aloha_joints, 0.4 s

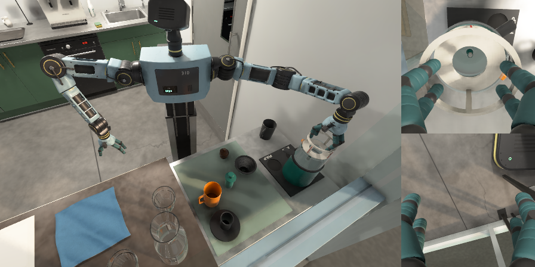R joints 2 108 -72 129 -134 27 143, 169 -417 28, 0 0 -100, 0 100 0, 112, tips 19 -66 131, 19 66 131, -19 66 131, -19 -66 131. L joints 68 74 -48 56 77 -104 0, 440 615 294, 3 -7 -100, -93 -36 -1, 72, tips 17 47 132, 19 -41 132, -19 -42 132, -19 46 131. Torso joints 833. Base. Camera 916 -1 965, -66 9 -75, 13 99 1
[1.189, 1.293, -0.833, 0.985, 1.350, -1.809, 0.004, 0.65, 0.017, 0.047, 0.132, 0.019, -0.041, 0.132, -0.019, -0.042, 0.132, -0.019, 0.046, 0.131, 0.035, 1.887, -1.248, 2.253, -2.336, 0.480, 2.503, 1.00, 0.019, -0.066, 0.131, 0.019, 0.066, 0.131, -0.019, 0.066, 0.131, -0.019, -0.066, 0.131, 0.833, 0.000, 0.000, 0.000]

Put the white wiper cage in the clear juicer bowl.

[1.134, 1.313, -0.852, 1.070, 1.336, -1.761, 0.062, 1.00, 0.017, 0.068, 0.127, 0.019, -0.064, 0.128, -0.019, -0.064, 0.128, -0.019, 0.063, 0.128, 0.035, 1.887, -1.248, 2.254, -2.336, 0.480, 2.503, 1.00, 0.019, -0.066, 0.131, 0.019, 0.066, 0.131, -0.019, 0.066, 0.131, -0.019, -0.066, 0.131, 0.833, 0.000, 0.000, 0.000]
